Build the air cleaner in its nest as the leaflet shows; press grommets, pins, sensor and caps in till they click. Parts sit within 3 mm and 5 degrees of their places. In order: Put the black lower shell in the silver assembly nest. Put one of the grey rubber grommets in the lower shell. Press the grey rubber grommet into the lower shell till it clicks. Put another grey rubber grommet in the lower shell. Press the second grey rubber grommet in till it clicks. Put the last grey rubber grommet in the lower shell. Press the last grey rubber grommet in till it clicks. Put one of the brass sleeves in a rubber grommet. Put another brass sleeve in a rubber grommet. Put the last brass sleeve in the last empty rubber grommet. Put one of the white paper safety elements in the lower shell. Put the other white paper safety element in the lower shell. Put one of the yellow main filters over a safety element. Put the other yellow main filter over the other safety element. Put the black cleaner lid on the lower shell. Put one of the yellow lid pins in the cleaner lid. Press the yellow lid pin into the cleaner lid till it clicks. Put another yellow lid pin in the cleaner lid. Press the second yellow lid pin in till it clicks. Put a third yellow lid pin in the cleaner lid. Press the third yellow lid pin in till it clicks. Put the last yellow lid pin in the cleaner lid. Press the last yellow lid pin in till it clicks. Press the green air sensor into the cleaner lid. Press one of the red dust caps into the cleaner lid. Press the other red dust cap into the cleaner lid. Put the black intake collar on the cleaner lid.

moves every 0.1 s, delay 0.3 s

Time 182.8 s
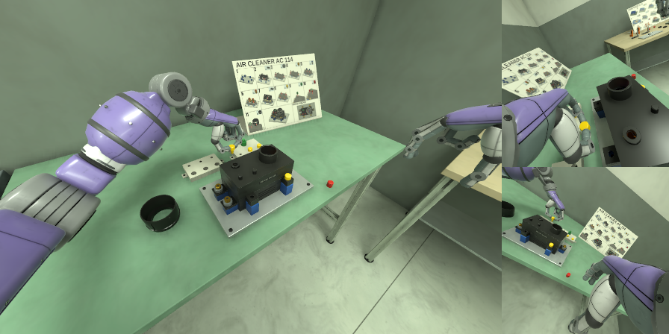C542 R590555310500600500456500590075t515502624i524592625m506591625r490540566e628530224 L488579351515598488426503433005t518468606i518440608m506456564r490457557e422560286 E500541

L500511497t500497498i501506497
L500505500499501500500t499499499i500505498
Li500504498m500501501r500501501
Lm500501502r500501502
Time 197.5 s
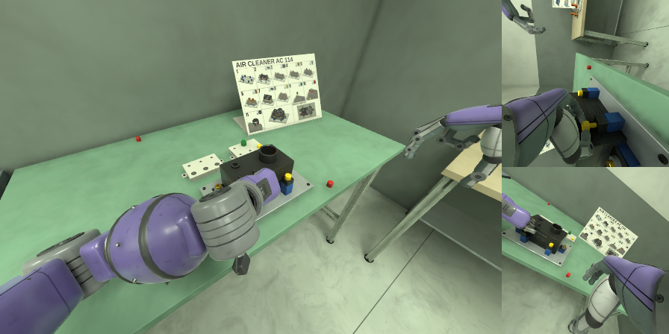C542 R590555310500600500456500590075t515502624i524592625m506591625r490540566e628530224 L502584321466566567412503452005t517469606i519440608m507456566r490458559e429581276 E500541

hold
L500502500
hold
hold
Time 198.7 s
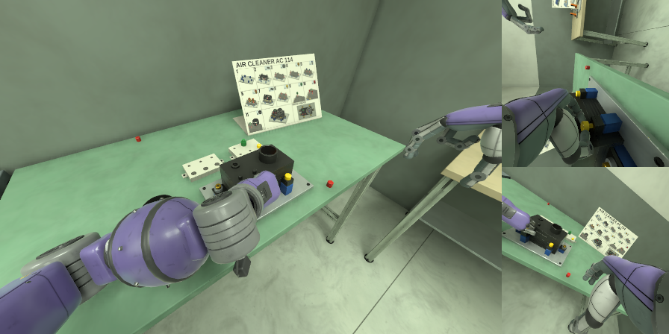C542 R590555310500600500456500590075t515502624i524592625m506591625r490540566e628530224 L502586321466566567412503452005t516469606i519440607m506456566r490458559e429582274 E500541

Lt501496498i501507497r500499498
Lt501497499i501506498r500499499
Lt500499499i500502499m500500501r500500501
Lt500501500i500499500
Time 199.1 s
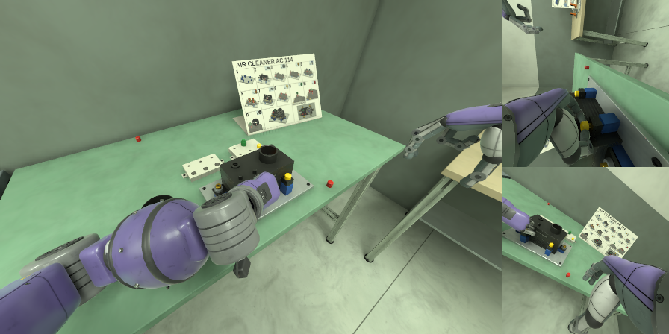C542 R590555310500600500456500590075t515502624i524592625m506591625r490540566e628530224 L502587321466566567412503452005t516468606i518440608m507455564r490457557e429583274 E500541

Lt500502500i500499500
Lt501503501i500499500
Lt500503500i500498500
Lt500505501i499494500m500501502r500501501
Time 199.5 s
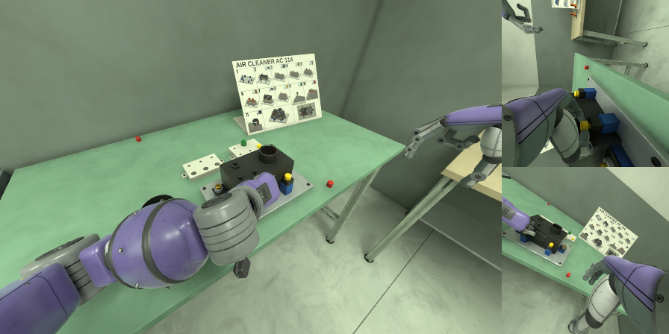C542 R590555310500600500456500590075t515502624i524592625m506591625r490540566e628530224 L502587320466566567412503452007t515469606i518438608m506455564r490457557e429583274 E500541

Lt500503500m500501505r500502504
Lt501502500m500501507r500502506
Li500499500m500500506r500501506
L500499500t501500500m500500504r500500504
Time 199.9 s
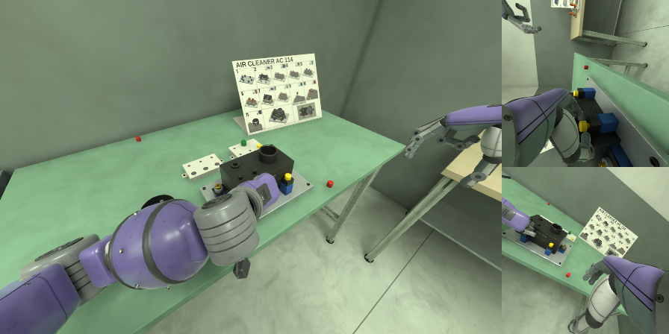C542 R590555310500600500456500590075t515502624i524592625m506591625r490540566e628530224 L502587320466566567412503452014t516473607i517433608m506456567r490459559e429583274 E500541

L499492500499500500500t501500500m500500503
L497487499497500499500r500500501
L493490497494500498500r500500501
L490496495491500498500
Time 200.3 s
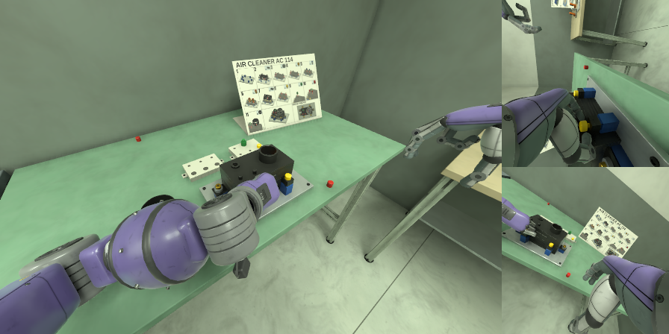C542 R590555310500600500456500590075t515502624i524592625m506591625r490540566e628530224 L502586320466566566412503452014t517474606i517432608m506456573r490460565e429582275 E500541

L490498495491500498500
L492500496493500498500
L496507498496500499500
L499514499
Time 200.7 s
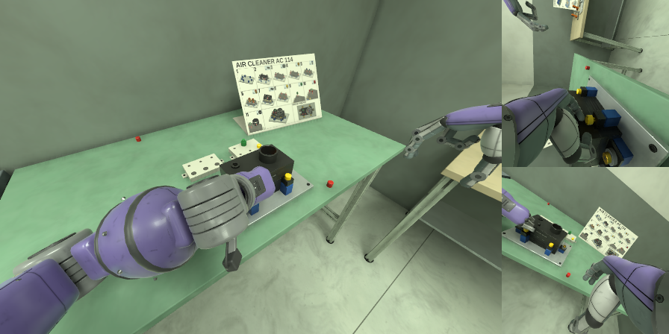C542 R590555310500600500456500590075t515502624i524592625m506591625r490540566e628530224 L498583318468574559412500452014t517474606i517432608m506456574r490460566e427580275 E500541

L500515499
L500515499
L500514500
L500515499i499498503
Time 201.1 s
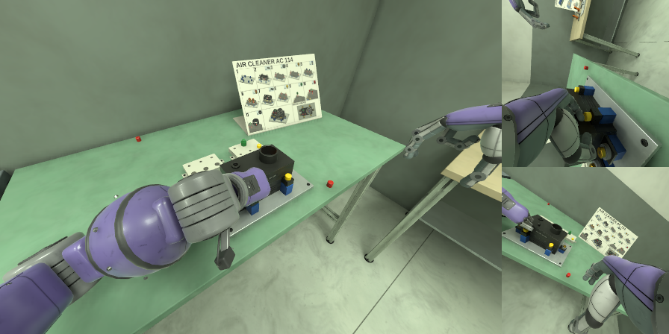C541 R590555310500600500456500590075t515502624i524592625m506591625r490540566e628530224 L497586318469576557412501452014t517474606i518433606m507456574r490460566e425582273 E500541

Li499498504
Li499497505
Li499497506
hold
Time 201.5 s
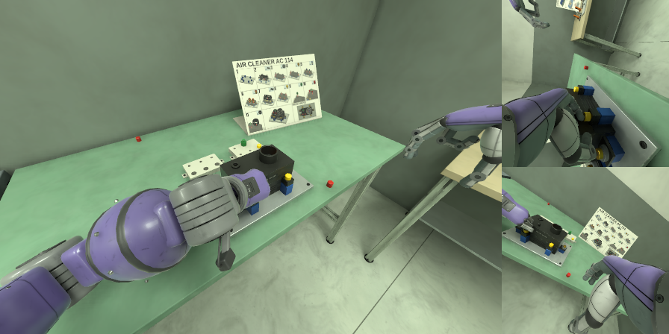C541 R590555310500600500456500590075t515502624i524592625m506591625r490540566e628530224 L497586319470576558413502451014t517474606i518433605m507456574r490460566e425582273 E500541

Li499497507
Li499496507
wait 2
Li499495506
hold
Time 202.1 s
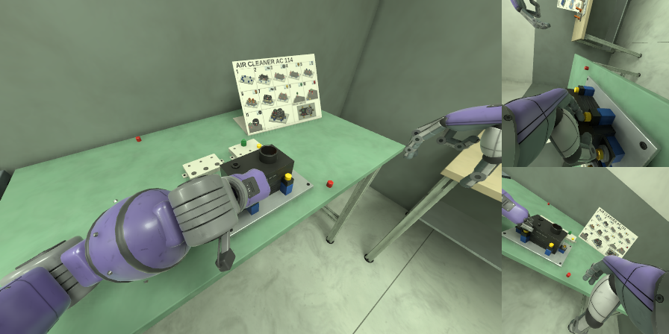C541 R590555310500600500456500590075t515502624i524592625m506591625r490540566e628530224 L498586318470576558413503452014t517474606i517434607m507456574r490460566e425582273 E500541

Li499494507
L499509500
L499500500i498493507
L499488501497499501500
L499474503496498498500i499494503
L494467510493496495500i501501497e506482517
L487467520490494492500i501503496
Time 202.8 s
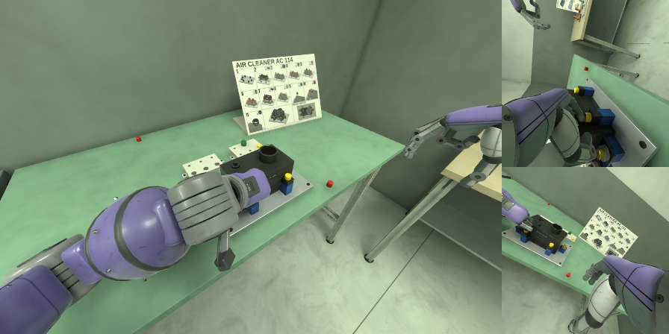C542 R590555310500600500456500590075t515502624i524592625m506591625r490540566e628530224 L497584318470577556412500452015t517474606i516430612m507456574r490460566e426581275 E500541

L481475529489494490500i501504496
L478485534489494490500
L475489538489494490500i500502499
L475491538489494490500i500501499
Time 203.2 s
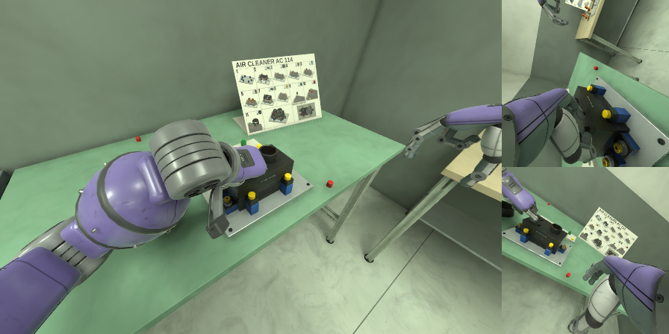C542 R590555310500600500456500590075t515502624i524592625m506591625r490540566e628530224 L494572323474586544416503446016t517474606i517430610m507456574r490460566e427574280 E500541

L476495535490494490500
L479501532491495491500
L485508523493496492500
L493513510495497495500
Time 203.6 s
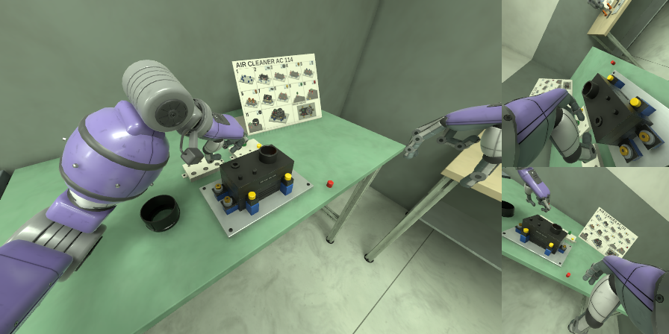C542 R590555310500600500456500590075t515502624i524592625m506591625r490540566e628530224 L484568338485595527422505438014t517474606i517432608m507456574r490460566e424570282 E500541

L498511503497498498500
L500505501499499499500
L500502500
hold
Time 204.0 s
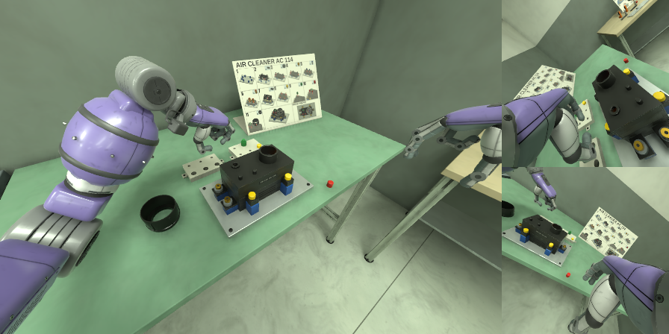C542 R590555310500600500456500590075t515502624i524592625m506591625r490540566e628530224 L479571346493598516426506433014t517474606i517432608m507456574r490460566e424571281 E500541

hold
B503502494
B511505479
B520508462
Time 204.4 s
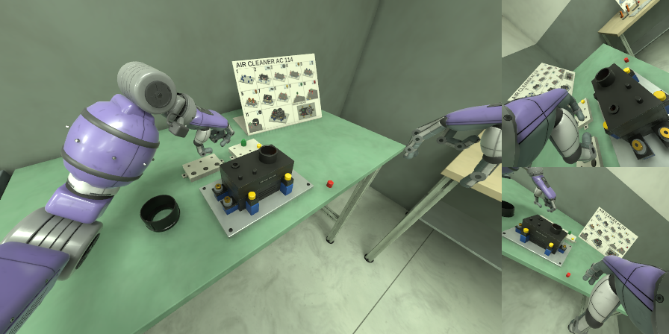C542 R590555310500600500456500590075t515502624i524592625m506591625r490540566e628530224 L479572346494599516426506433014t517474606i517432608m507456574r490460566e424571281 E500541

B527511448
B531513440
B532513436
B530512440
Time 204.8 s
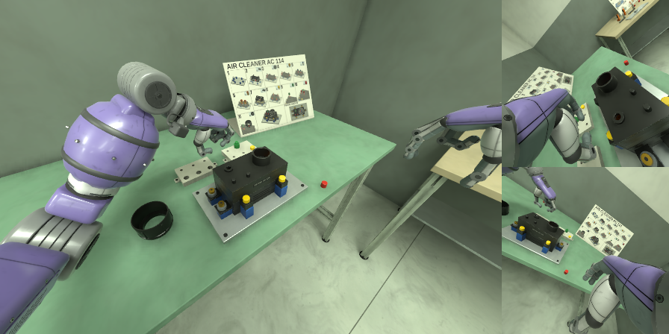C541 R590555310500600500456500590075t515502624i524592625m506591625r490540566e628530223 L479572346494599516426506433014t517474606i517432608m507456574r490460566e425571284 E500541

B525510450
B517507467
B508503484
hold
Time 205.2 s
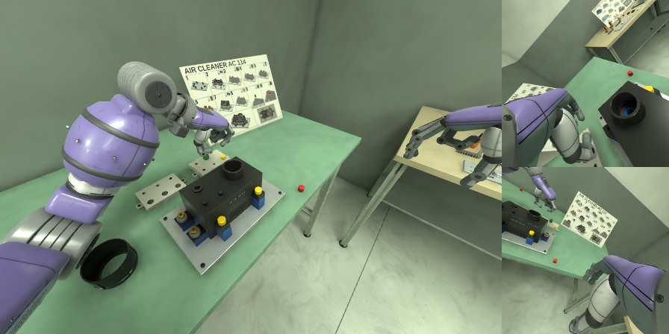C542 R590555310500600500456500590075t515502624i524592625m506591625r490540566e628530223 L479572346494599515426506433014t517474606i517432608m507456574r490460566e425571283 E500541

hold
hold
hold
hold
